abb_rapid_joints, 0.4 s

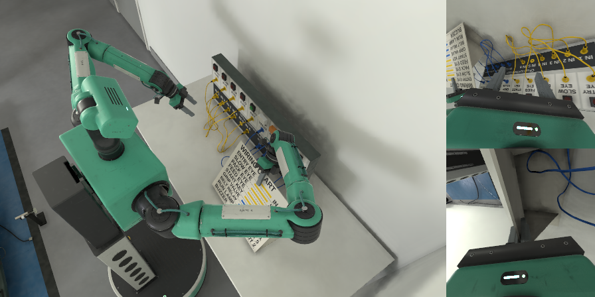R joints 102 47 -113 103 116 -97 150, 478 -271 1020, -52 -9 -85, 85 -15 -50, 3. L joints 115 69 -126 134 -112 38 -151, 498 212 1047, 46 -46 -76, 71 70 0, 66. Torso joints 688. Base. Camera -26 -627 2127, 37 43 -82, 77 -64 0
T_ROB_R: MoveAbsJ [101.5,46.8,-112.8,102.7,116.1,-97.3,149.5], vmax, fine, tool0;
T_ROB_R: g_MoveTo 2.9;
T_ROB_L: MoveAbsJ [114.6,68.8,-125.7,134.5,-111.9,37.6,-150.6], vmax, fine, tool0;
T_ROB_L: g_MoveTo 65.8;
Set_torso [688.4];
Set_base [0.0,0.0,0.0];

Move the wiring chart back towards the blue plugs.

T_ROB_R: MoveAbsJ [101.5,46.9,-112.8,102.8,116.1,-97.4,149.6], vmax, fine, tool0;
T_ROB_R: g_MoveTo 42.8;
Set_base [0.2,0.0,0.0];
